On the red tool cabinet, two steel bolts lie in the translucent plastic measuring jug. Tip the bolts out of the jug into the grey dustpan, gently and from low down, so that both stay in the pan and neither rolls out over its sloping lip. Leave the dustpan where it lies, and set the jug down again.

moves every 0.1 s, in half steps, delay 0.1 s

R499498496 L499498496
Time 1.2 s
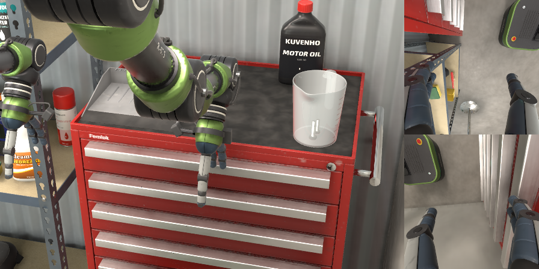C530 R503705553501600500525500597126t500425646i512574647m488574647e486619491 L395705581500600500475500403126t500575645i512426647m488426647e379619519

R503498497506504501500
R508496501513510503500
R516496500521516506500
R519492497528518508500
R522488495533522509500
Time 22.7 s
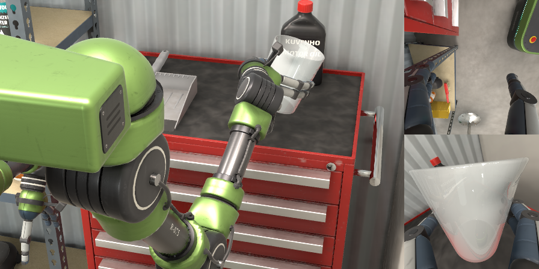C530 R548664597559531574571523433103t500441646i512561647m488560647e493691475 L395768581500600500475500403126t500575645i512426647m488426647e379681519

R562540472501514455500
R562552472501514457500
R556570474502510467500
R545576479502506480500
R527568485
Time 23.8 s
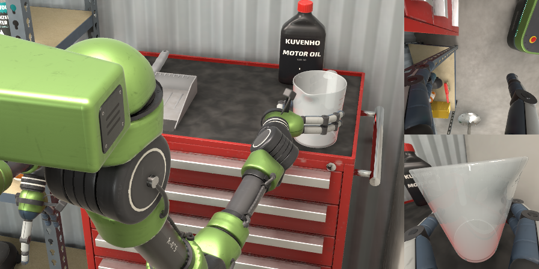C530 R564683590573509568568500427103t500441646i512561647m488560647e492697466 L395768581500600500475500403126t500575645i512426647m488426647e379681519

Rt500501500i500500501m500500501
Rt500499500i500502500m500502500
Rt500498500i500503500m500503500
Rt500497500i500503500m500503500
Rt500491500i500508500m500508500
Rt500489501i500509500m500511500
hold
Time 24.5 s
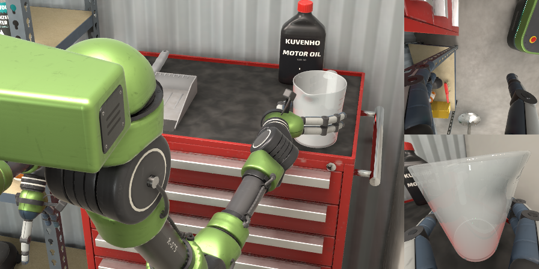C530 R564684590573509568568500427118t500433645i512569647m488568647e492697466 L395768581500600500475500403126t500575645i512426647m488426647e379681519

Rt500494500
hold
R490494490
R474490475
R454486457
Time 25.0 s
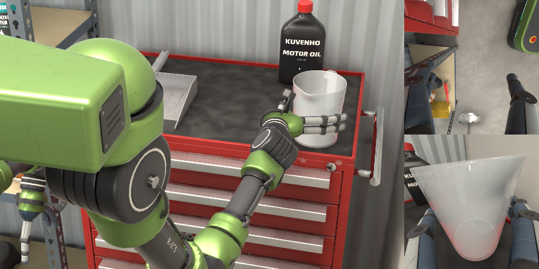C530 R563683590573509568568500427126t500425646i512574647m488574647e492697466 L395768581500600500475500403126t500575645i512426647m488426647e379681519

R437480443
R427478433
R419476427
R420476426
R423478429
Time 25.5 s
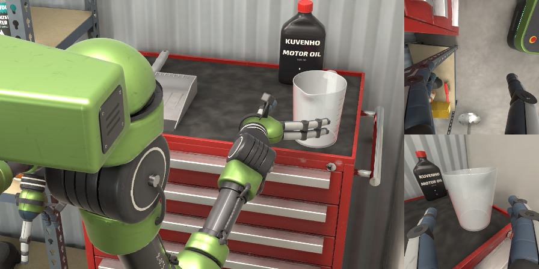C530 R549679577573509568568500427126t500425646i512574647m488574647e484703455 L395768581500600500475500403126t500575645i512426647m488426647e379681519

R440482443
R463488465
hold
hold
hold
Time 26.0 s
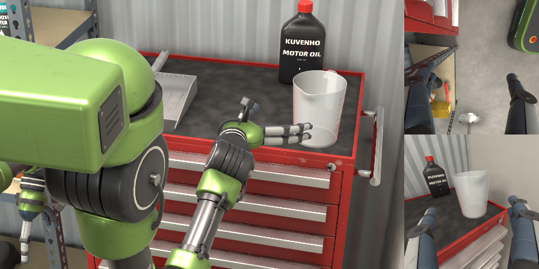C530 R540677568573509568568500427126t500425646i512574647m488574647e478706445 L395767581500600500475500403126t500575645i512426647m488426647e380681519

R500498497
hold
hold
hold
hold
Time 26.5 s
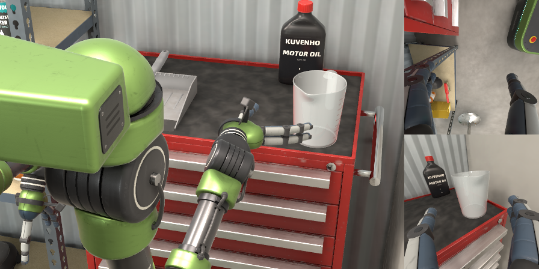C530 R540677568573509568568500427126t500425646i512574647m488574647e478706445 L395768581500600500475500403126t500575645i512426647m488426647e380681519

hold
hold
hold
hold
hold
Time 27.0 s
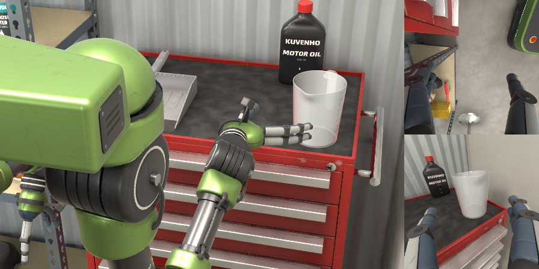C530 R540677568573509568568500427126t500425646i512574647m488574647e478706445 L395768581500600500475500403126t500575645i512426647m488426647e380681519

done
